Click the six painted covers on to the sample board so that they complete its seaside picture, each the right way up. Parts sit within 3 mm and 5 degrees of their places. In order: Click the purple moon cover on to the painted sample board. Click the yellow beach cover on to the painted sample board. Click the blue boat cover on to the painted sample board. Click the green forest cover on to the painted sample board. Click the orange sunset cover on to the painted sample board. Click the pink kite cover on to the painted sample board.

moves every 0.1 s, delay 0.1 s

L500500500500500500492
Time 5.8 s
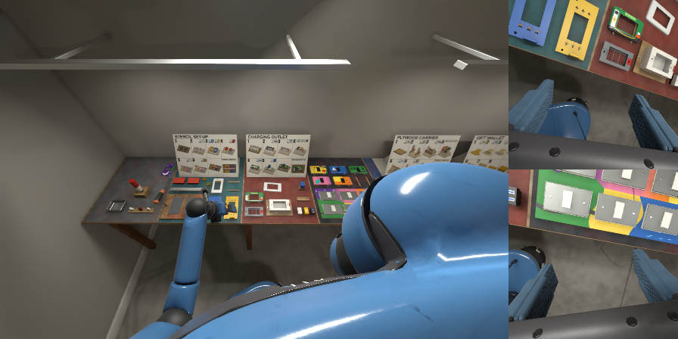C550 R641691347502598521593490535094e577651287 L468690340525590536594469512094e450657241

R497498504501499499500 L498499500499496498500
R492495510502497498500 L494496500498490496500
R483491519503494497500 L488494501497482493500
R475486527504492495500 L483492501496474490500
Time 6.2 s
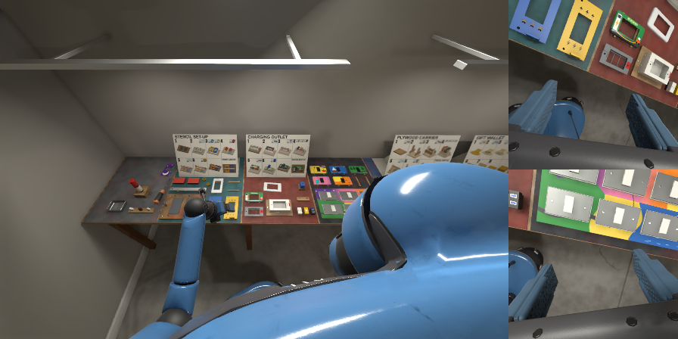C550 R638690350504597523592488538094e576651288 L467689340524590537591466523086e449657241

R469483532505490494500 L480489501495468487500
R465481534507489493500 L478488500495465485500
R462480533508489494500 L477488500495464484500
R460479530508489495500 L478488499495464484500
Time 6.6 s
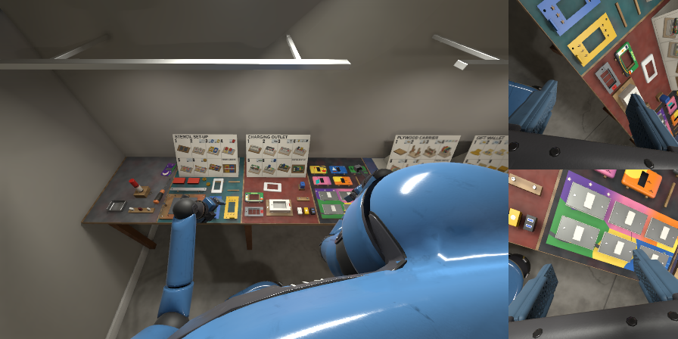C550 R624683364509594532583475550094e569653289 L458684340523587543560453564086e448657239

R459479527508489495500 L478488498495464484500
R457479525508489495500 L478488498495465483500
R456478522508489495500 L478488498495465482500
R455477520508489496500 L478488497495465482500
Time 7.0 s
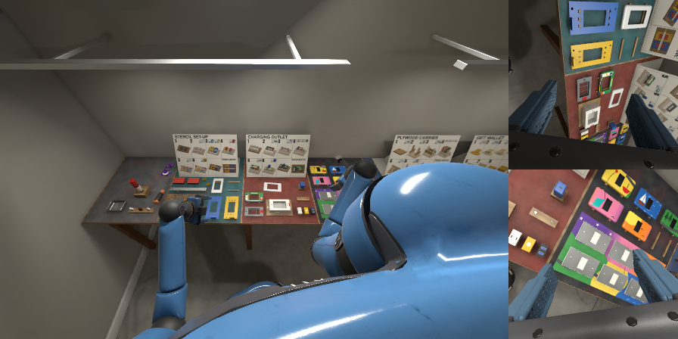C550 R605673376510589545571462559094e562655288 L448679339521585548505450586086e446657238

R453476517508489496500 L478488496496465482500
R453477514509489496500 L479488496497465482500
R452476511509488497500 L479488495497465481500
R452476508509488498500 L479488494497465480500
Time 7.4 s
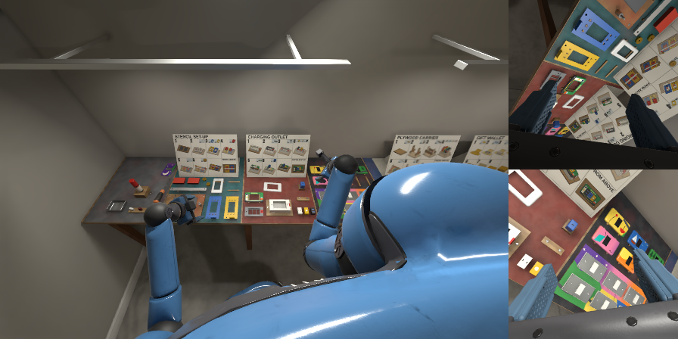C550 R585663383507582557558450565094e556656286 L439673338517583554447462576086e445658236

R451475505509489498500 L479488493497466480500
R451475502509489498500 L479488493497466480500
R451474499509489499500 L480487493498466479500
R452474496510489499500 L480487492499466479500
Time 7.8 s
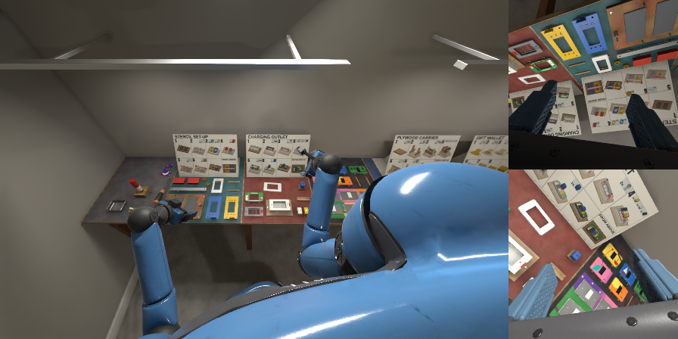C550 R563652384499573568544439566094e551657283 L429668335513580558408488537086e444658234

R452474493510488499500 L480488491499467478500
R453473490509488500500 L481488491499467478500
R456474487509489501500 L481488490499467478500
R460476486508490501500 L481488490500467478500
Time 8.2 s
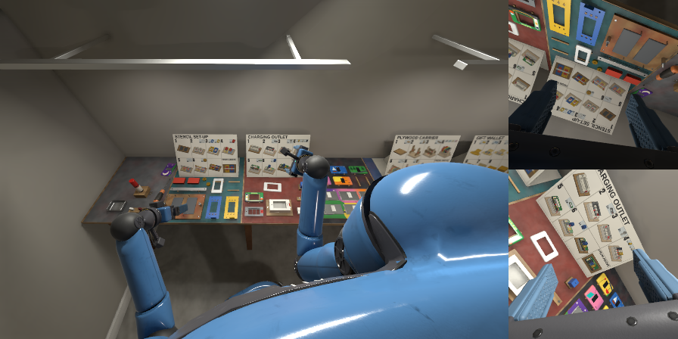C550 R542640381488563577533429563094e548658278 L421663331508577563403521487086e444658232

R468481487507492500500 L482488489501467477500
R478486491505494500500 L482488489501468477500
R488492495503496501500 L482487489502468477500
R496497498 L483487488502468476500
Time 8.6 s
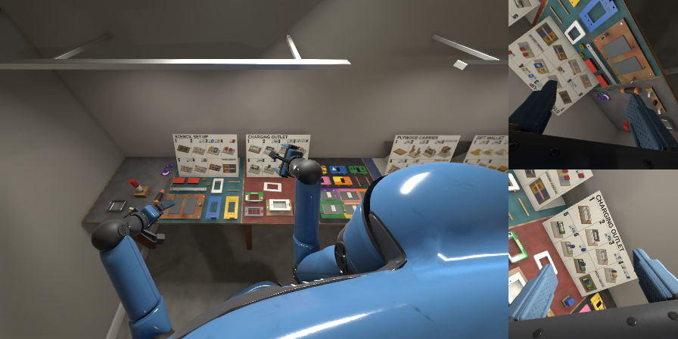C550 R530632376479555581526424559094e546659275 L412657326503575567433551446086e444658230

L484488487502468476500
L484488487503468476500
L485488487504469476500
L485488486505469476500
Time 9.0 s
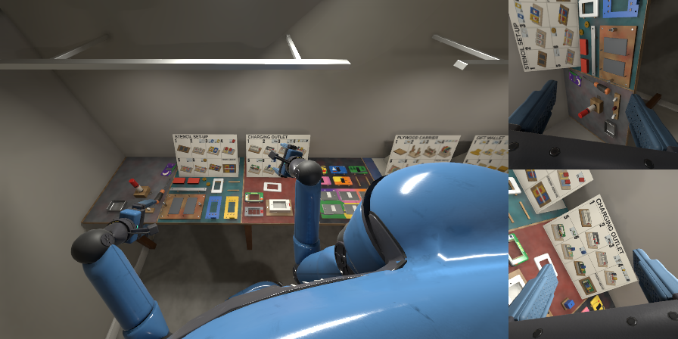C550 R529632375478555581526424559094e546659274 L405652320496572570488569429086e443659228

L485488485505469475500
L486488485505470475500
L487488486506471476500
L488490487506473478500
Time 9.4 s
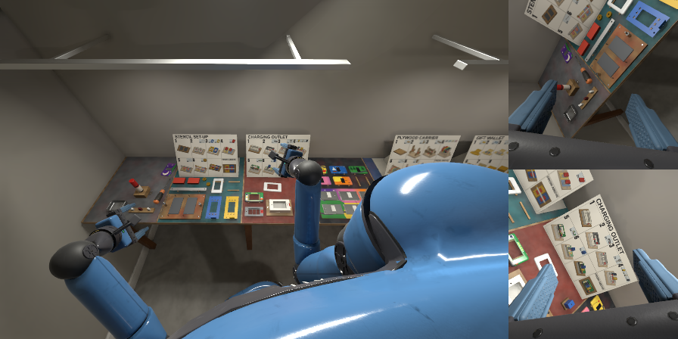C550 R529632375478555581526424559094e546659274 L399647314490569572546568442086e444659226

L491492489505478482500
L494494492504485487500
L497496496502491492500
hold
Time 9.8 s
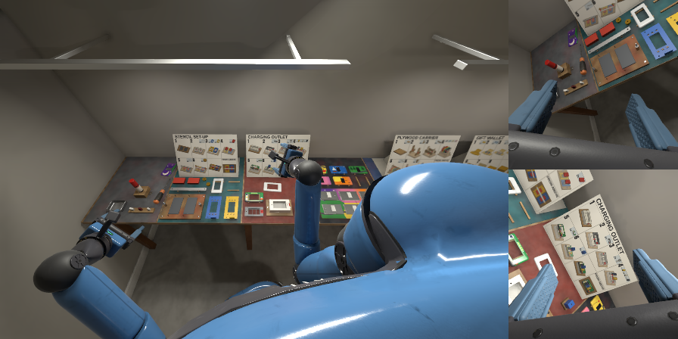C550 R529632375478555581526424559094e546659274 L395643309485566573575556465086e445659225

hold
L500500500
B501500499
B505500495
B510501490
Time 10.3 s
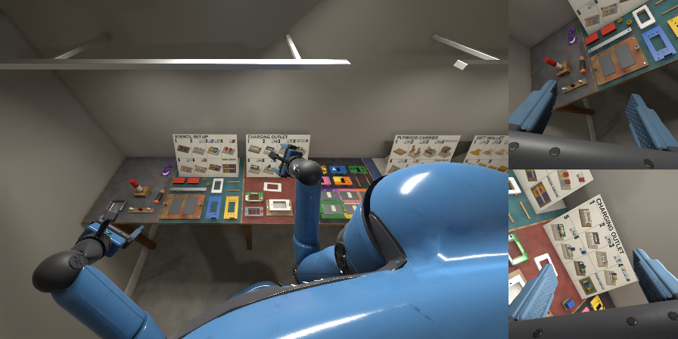C550 R529632375478555581526424559094e546659274 L395643309485567573576555466086e444659225

B515502486
B520502482
B525501478
B528502474
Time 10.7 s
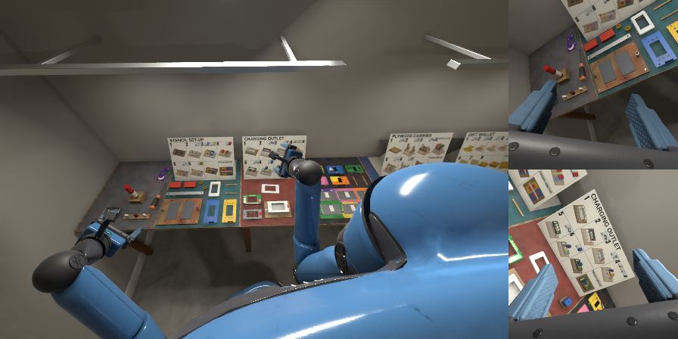C550 R529632376478555581526424559094e546659275 L395643310485566573576555466086e444659226

B531502470
B533502468
B536502466
B538503464
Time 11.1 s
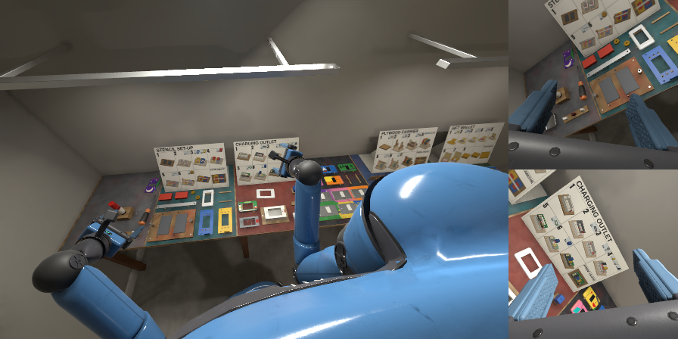C550 R529632376478555581526424559094e546659274 L395643309485567573576555466086e444659225

B539502463
B539502463
B538502464
B537503465
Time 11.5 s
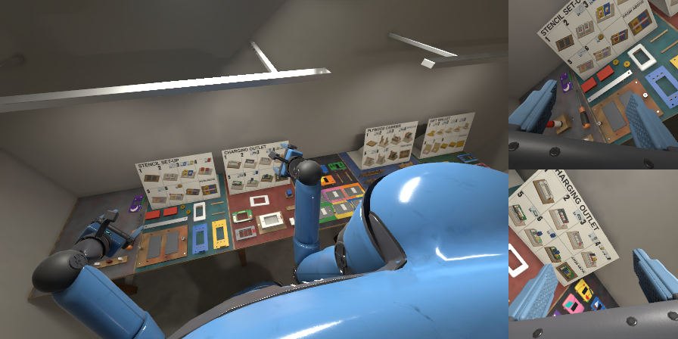C550 R529632375478555581526424559094e547659274 L395643309485567573576555466086e445659225

B535502466
B533502468
B530502472
B527502475
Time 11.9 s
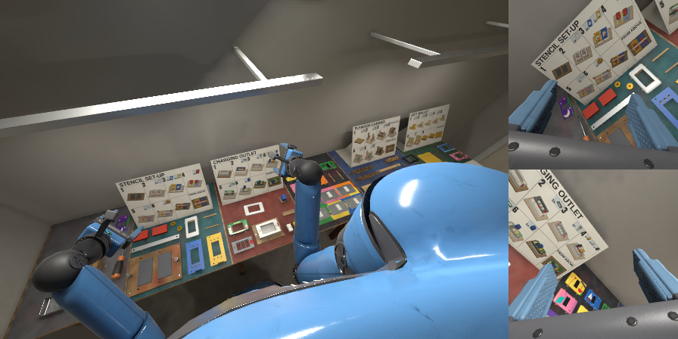C550 R529632375478555581526424559094e547659274 L395643309485567573576555466086e445659225

B522502478
B518502483
B514501487
B509500492
